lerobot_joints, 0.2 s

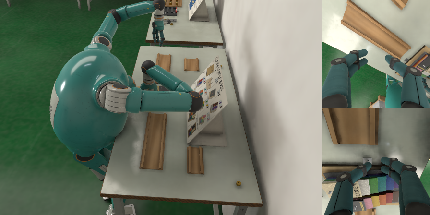R joints 94 33 -68 134 83 -98 -42, 263 -11 881, 0 1 -100, -95 32 0, 21, tips 0 -20 146, 12 19 147, -12 18 146. L joints 80 89 -35 102 -79 109 -46, 449 380 1043, 0 0 -100, 13 -99 0, 40, tips 0 29 145, 12 -28 146, -12 -28 146. Torso joints 430. Base. Camera -58 -1113 1813, 26 72 -64, 94 -33 1
{"right_j1.pos": 94.3, "right_j2.pos": 32.7, "right_j3.pos": -68.0, "right_j4.pos": 134.0, "right_j5.pos": 83.2, "right_j6.pos": -98.3, "right_j7.pos": -41.9, "right_grip.pos": 17, "right_thumb_x.pos": 0.0, "right_thumb_y.pos": -19.7, "right_thumb_z.pos": 145.8, "right_index_x.pos": 11.5, "right_index_y.pos": 18.6, "right_index_z.pos": 146.5, "right_middle_x.pos": -11.5, "right_middle_y.pos": 18.0, "right_middle_z.pos": 146.2, "left_j1.pos": 79.8, "left_j2.pos": 89.2, "left_j3.pos": -35.1, "left_j4.pos": 102.2, "left_j5.pos": -78.6, "left_j6.pos": 108.8, "left_j7.pos": -45.9, "left_grip.pos": 32, "left_thumb_x.pos": 0.0, "left_thumb_y.pos": 29.2, "left_thumb_z.pos": 145.5, "left_index_x.pos": 11.5, "left_index_y.pos": -27.8, "left_index_z.pos": 146.4, "left_middle_x.pos": -11.5, "left_middle_y.pos": -27.8, "left_middle_z.pos": 146.5, "t1.pos": 430.0, "forward.pos": 0.0, "left.pos": 0.0, "turn_left.pos": 0.0}

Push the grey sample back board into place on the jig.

{"right_j1.pos": 94.4, "right_j2.pos": 31.9, "right_j3.pos": -68.2, "right_j4.pos": 133.2, "right_j5.pos": 82.9, "right_j6.pos": -98.3, "right_j7.pos": -40.7, "right_grip.pos": 16, "right_thumb_x.pos": 0.0, "right_thumb_y.pos": -20.3, "right_thumb_z.pos": 145.7, "right_index_x.pos": 11.5, "right_index_y.pos": 18.5, "right_index_z.pos": 146.5, "right_middle_x.pos": -11.5, "right_middle_y.pos": 17.9, "right_middle_z.pos": 146.3, "left_j1.pos": 79.8, "left_j2.pos": 89.2, "left_j3.pos": -35.2, "left_j4.pos": 102.1, "left_j5.pos": -78.6, "left_j6.pos": 108.8, "left_j7.pos": -46.0, "left_grip.pos": 31, "left_thumb_x.pos": 0.0, "left_thumb_y.pos": 28.7, "left_thumb_z.pos": 146.0, "left_index_x.pos": 11.5, "left_index_y.pos": -27.4, "left_index_z.pos": 146.3, "left_middle_x.pos": -11.5, "left_middle_y.pos": -28.0, "left_middle_z.pos": 146.4, "t1.pos": 430.0, "forward.pos": 0.0, "left.pos": 0.0, "turn_left.pos": 0.0}
